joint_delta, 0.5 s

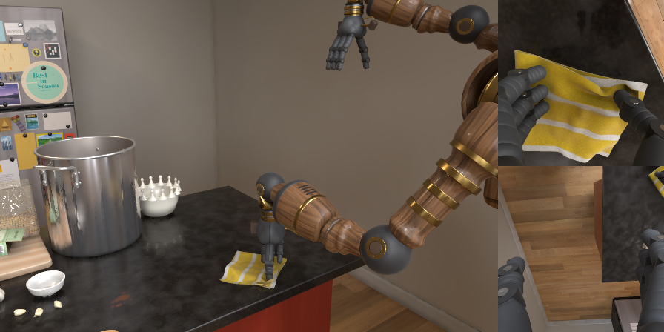R joints 111 -21 6 8 -116 -67, 666 15 1461, 0 0 -100, 0 100 0, 126, tips 0 -75 145, 23 74 147, 0 74 147, -23 74 147. L joints 18 26 83 26 -102 -44, 539 424 934, 0 -1 -100, -75 66 -1, 74, tips 0 47 145, 23 -46 147, 0 -45 147, -23 -45 146. Torso joints 908. Camera -248 1031 1514, 79 -54 -28, -56 -83 0

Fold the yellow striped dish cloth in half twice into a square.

L494505504505502510511t500506500i500491500m500496500r500494500
